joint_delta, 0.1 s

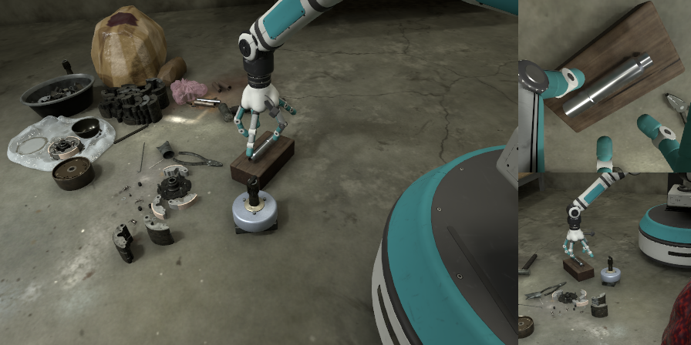R joints 55 73 55 0 52 -16, 453 -568 131, 0 0 -100, 77 -64 0, 72, tips 0 -44 146, 113 -36 129, 26 35 146, -26 35 147, -113 -37 129. Torso joints 70. Camera 513 219 686, -4 -74 -67, -99 10 -5

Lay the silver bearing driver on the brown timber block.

R500478518500505500508t500497500i500500500m502503500r498503500l500500500
